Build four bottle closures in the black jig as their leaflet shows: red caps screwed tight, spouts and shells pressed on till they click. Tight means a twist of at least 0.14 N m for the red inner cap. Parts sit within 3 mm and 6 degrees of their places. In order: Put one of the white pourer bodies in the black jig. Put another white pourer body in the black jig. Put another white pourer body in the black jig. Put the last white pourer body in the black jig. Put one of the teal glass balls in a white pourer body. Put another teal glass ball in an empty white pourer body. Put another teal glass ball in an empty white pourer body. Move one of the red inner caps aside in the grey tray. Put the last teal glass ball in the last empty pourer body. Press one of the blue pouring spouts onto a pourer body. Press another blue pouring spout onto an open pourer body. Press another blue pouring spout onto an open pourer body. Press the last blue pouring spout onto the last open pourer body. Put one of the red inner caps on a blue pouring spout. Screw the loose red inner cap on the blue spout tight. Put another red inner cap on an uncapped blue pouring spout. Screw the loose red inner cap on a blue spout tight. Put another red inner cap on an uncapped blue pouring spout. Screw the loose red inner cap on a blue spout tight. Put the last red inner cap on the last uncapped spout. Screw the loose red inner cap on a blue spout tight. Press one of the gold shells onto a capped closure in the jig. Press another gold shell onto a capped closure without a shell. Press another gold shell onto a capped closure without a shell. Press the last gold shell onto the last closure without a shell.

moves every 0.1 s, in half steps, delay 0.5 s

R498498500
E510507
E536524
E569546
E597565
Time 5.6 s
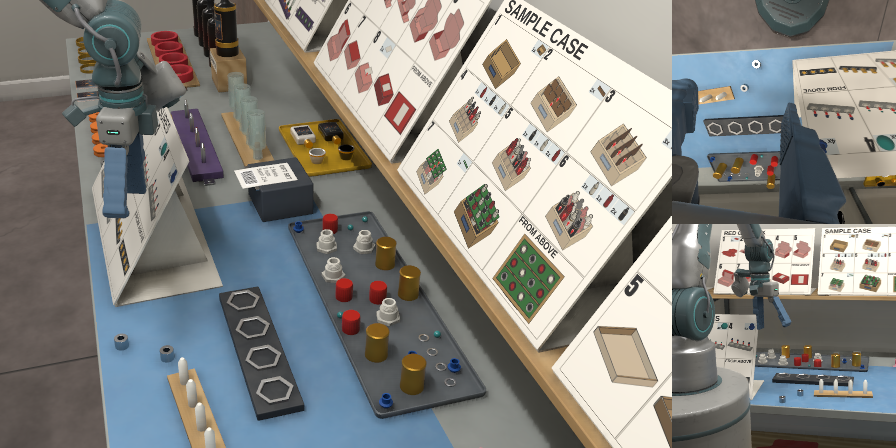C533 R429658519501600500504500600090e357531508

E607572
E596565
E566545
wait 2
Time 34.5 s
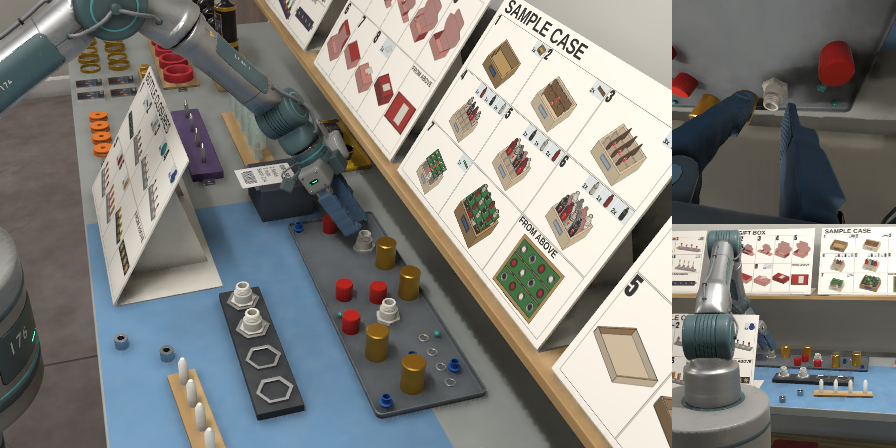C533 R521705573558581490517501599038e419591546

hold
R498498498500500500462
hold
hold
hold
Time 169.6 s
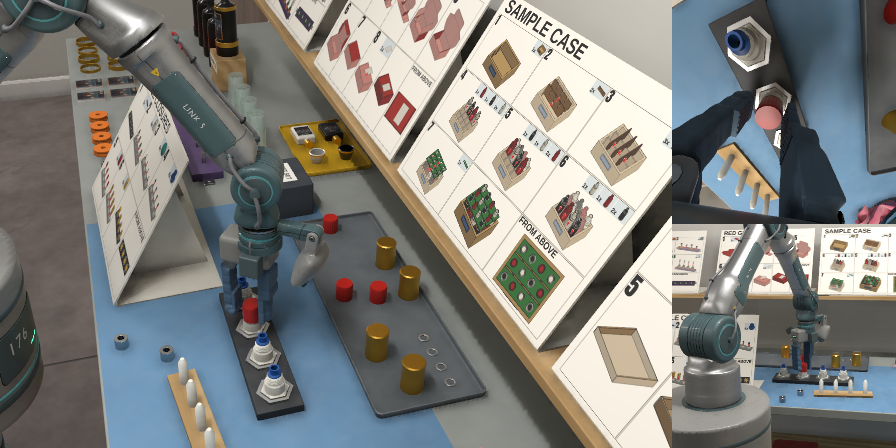C533 R479706503500600499597500478038e413572504

R483498507501384499500
R480498505502382499500
R479496500502382499500
R482496496500382502500
R483498494500382502500
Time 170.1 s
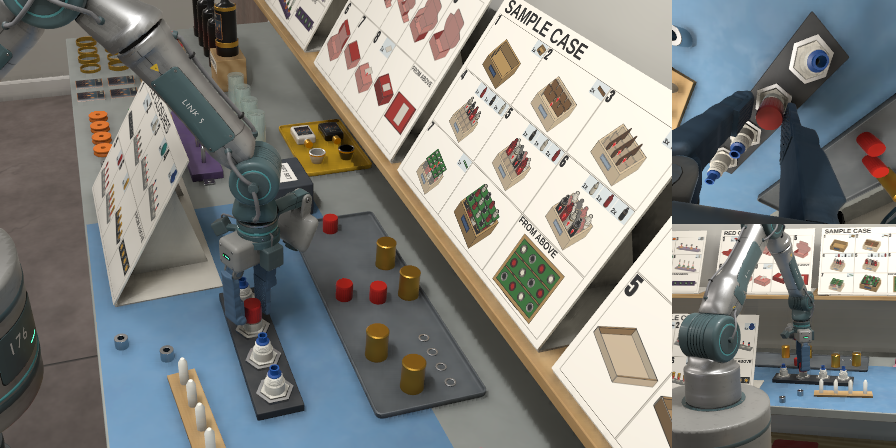C533 R477706507500600500566500575038e413571506

R484498490502382501500
R487498487502386501500
R489496486500402500500
R493496490500426500500
R495498494500458500500
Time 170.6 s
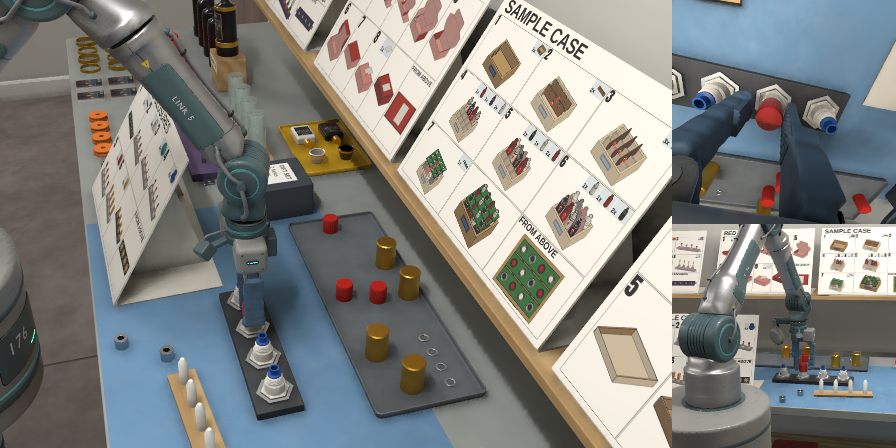C533 R473706508500600500466500594038e411569507

R497498499500484500500
R498498500
hold
hold
R500498500
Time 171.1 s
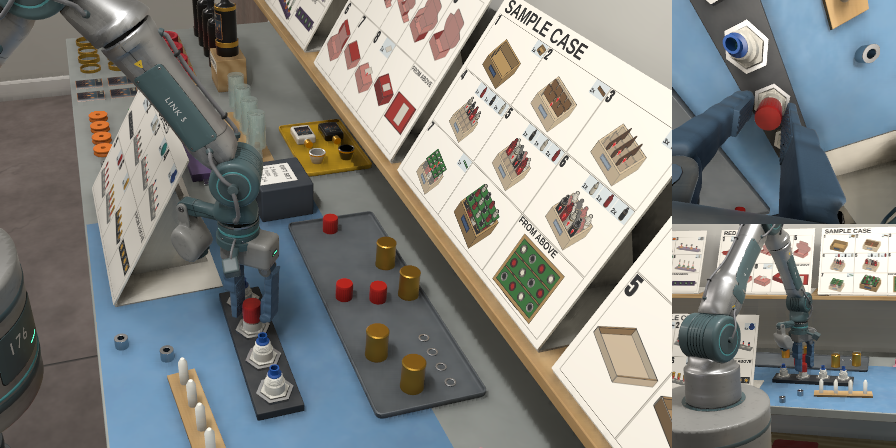C533 R470706505500600500405500530038e409568505

R504496499500500500462
hold
hold
R498498499
hold
hold
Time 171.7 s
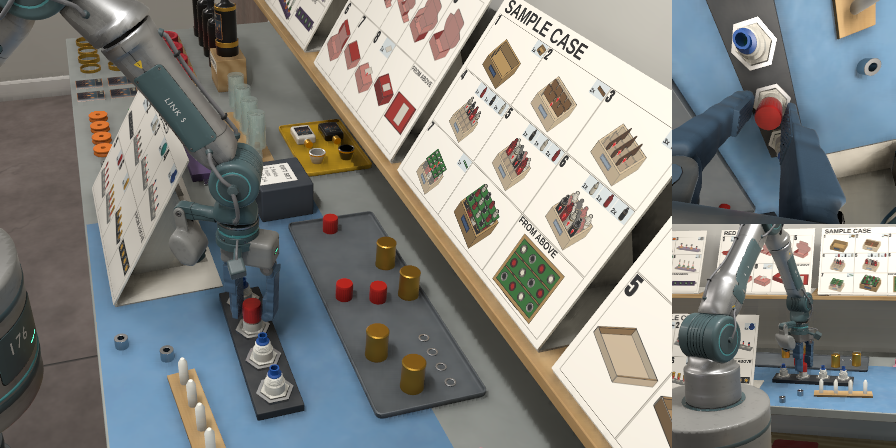C533 R470706505500600500403500523038e410568505

hold
R498498500500504500500
R498500500500512500500
R499500502500528500500
R499500504500548500500
R503500508498576501500
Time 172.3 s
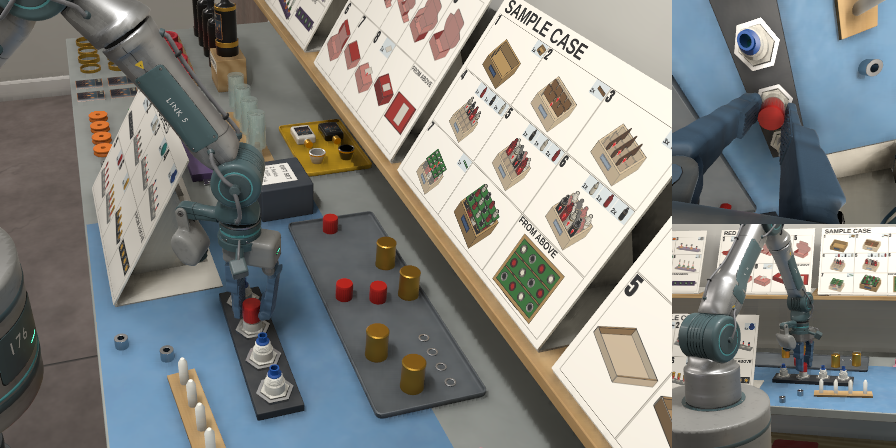C533 R471706505500600500403500523029e410568505

R507500510498600501500
R508500509500612500500
R511500506500616497500
R512500503498616499500
R513500501498616499500
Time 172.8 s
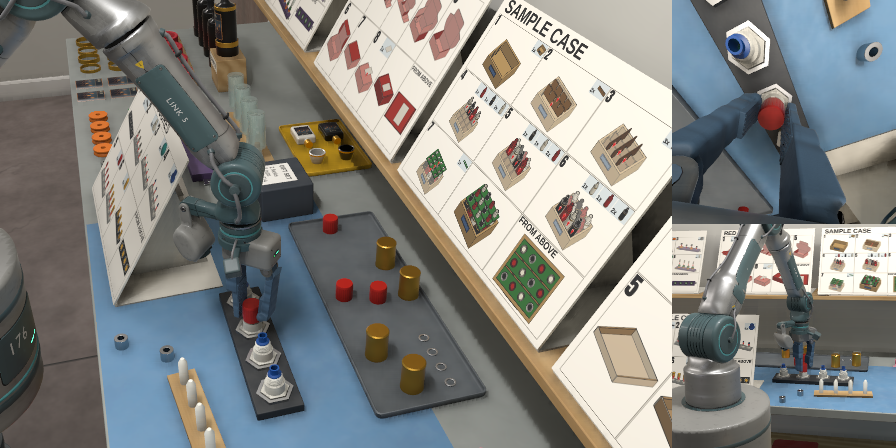C533 R471706505500600501409500542029e410568505

R514500498498616498500
R514500493498616498500
R512500491499616498500
R510500488499616498500
R507500486497616500500
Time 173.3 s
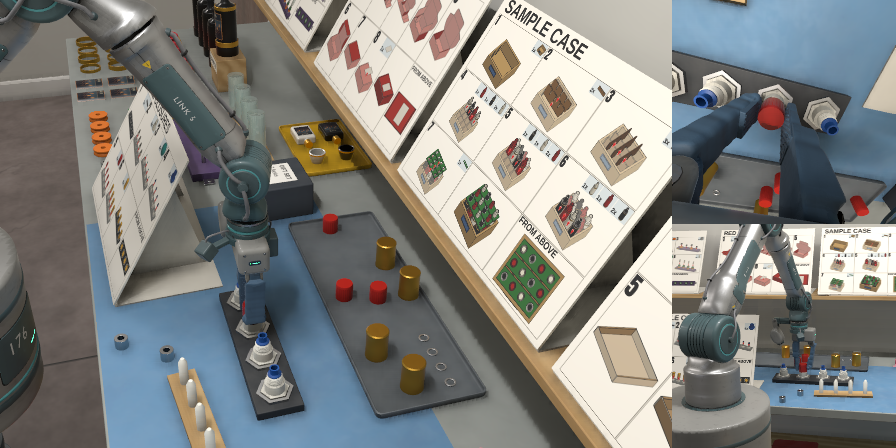C533 R474706507500600500484500599029e411570507

R505500484497616500500
R502500483496616498500
R498500483496616499500
R495500484498612500500
R491500485498606500500
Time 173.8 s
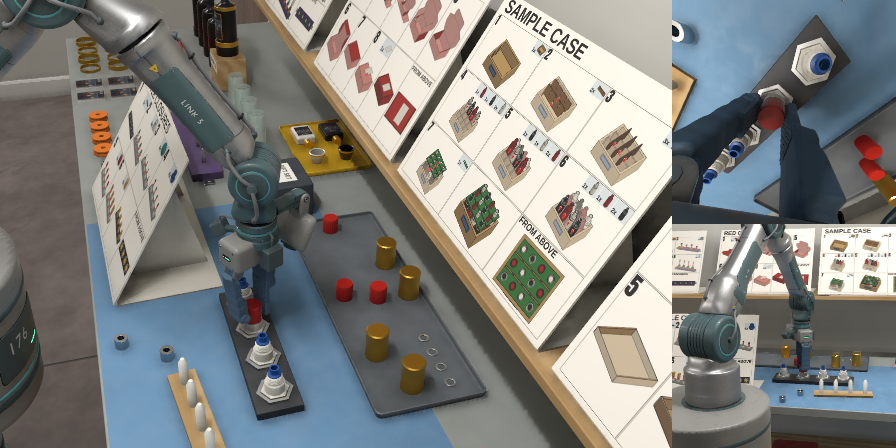C533 R477706506500600501578499562029e413571506

R492500490497580499500
R494500494497552499500
R496500495500534500500
R496500496500530500500
R496500496500524500500
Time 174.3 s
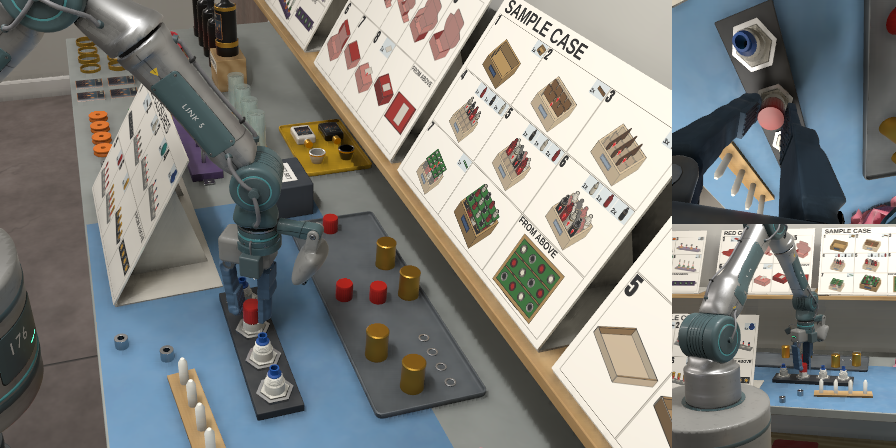C533 R478706502500600500593500463029e413572504

R497500497498516499500
R497500498498510499500
R498500499498510499500
R497500498500510500500
R497500498500510500500
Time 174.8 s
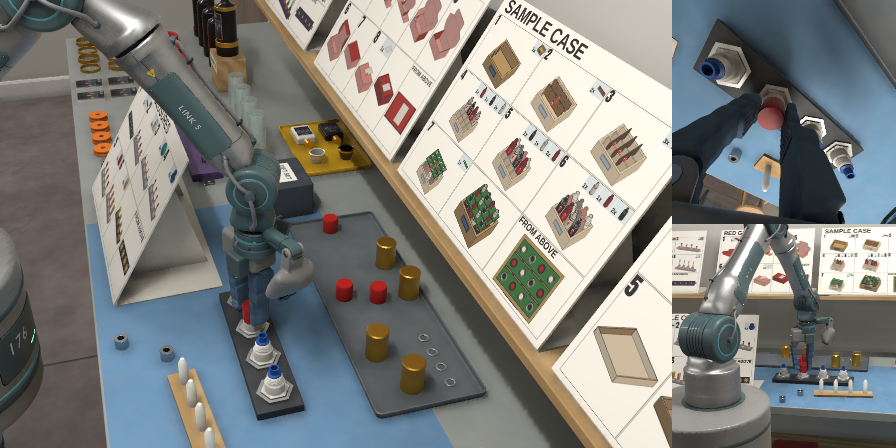C533 R477706501500600500565500424029e413571503

hold
R497500498498504499500
hold
hold
R498498499500500500500
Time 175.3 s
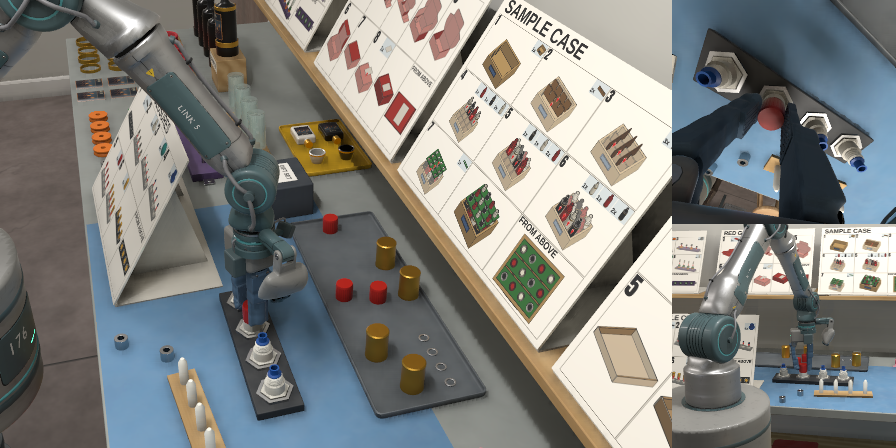C533 R476706501500600500556500417029e413571503

hold
hold
hold
hold
R498498499500500500514
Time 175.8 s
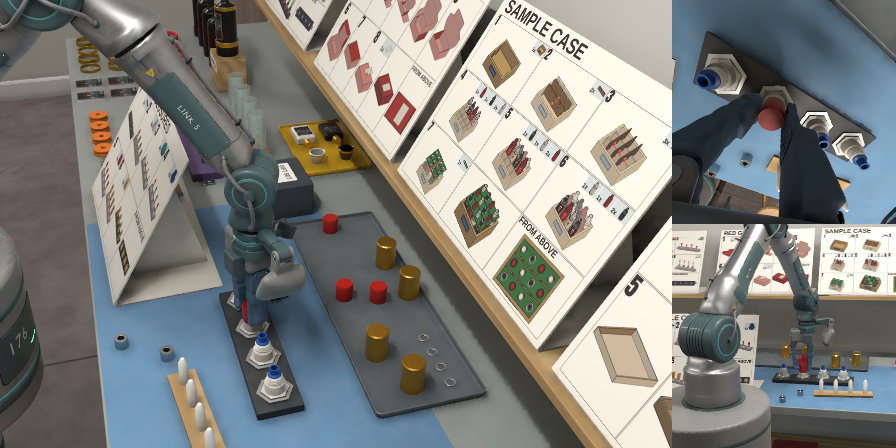C533 R476706501500600500554500416029e413571503

R498498499500500500509
hold
hold
hold
hold
